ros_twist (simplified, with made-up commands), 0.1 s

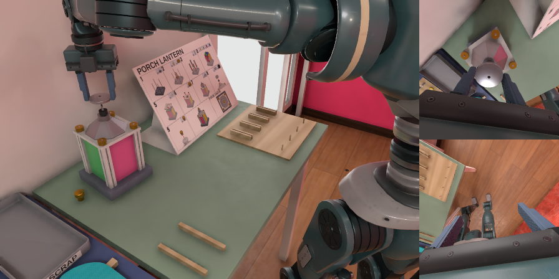R 357 -215 416, 0 0 -100, 0 -100 0, 110. L 309 657 259, 0 0 -100, -7 -100 0, 53. Base. Camera -458 493 614, 82 -12 -55, -15 -99 0

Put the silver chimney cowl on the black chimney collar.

right_twist: {linear: {x: 0.000, y: 0.000, z: 0.000}, angular: {x: 0.00, y: 0.00, z: 0.00}}
right_gripper: {position: 0.110}
left_twist: {linear: {x: 0.000, y: 0.001, z: -0.009}, angular: {x: 0.00, y: 0.00, z: 0.00}}
left_gripper: {position: 0.045}
cmd_vel: {linear: {x: 0.000, y: 0.000}, angular: {z: 0.00}}
